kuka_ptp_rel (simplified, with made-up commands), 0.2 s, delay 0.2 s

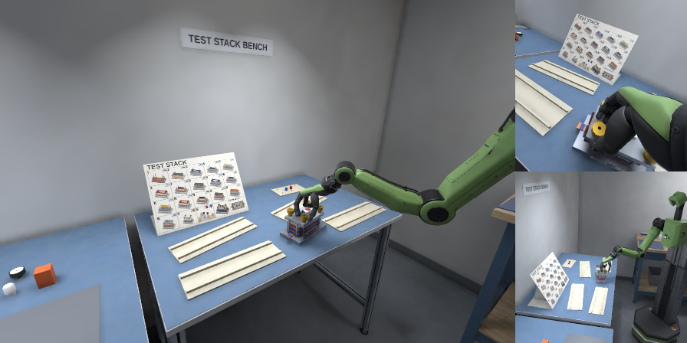R joints 24 5 88 -73 32, 634 -189 114, 13 25 -96, 89 -46 0, 36, tips 15 21 124, 24 72 125, 6 72 125, -10 40 66. Torso joints 790. Base. Camera 539 613 559, 31 -89 -32, -94 -33 1

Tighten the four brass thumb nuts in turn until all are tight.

PTP_REL {A1 2.60, A2 -0.14, A3 -2.13, A4 0.47, A5 -12.16}
GRIP(35.6)
